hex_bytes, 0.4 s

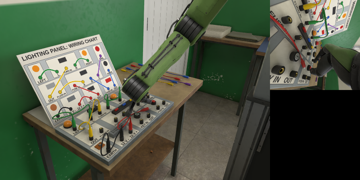R 50 446 755, 60 66 46, -59 -2 81, 11, tips 15 28 124, 15 66 126, 6 43 74, -10 40 66. Camera 1332, 0 47 88, 100 -1 0

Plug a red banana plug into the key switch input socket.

9297AF82187E88082FE26800800800800800800800800800800800800
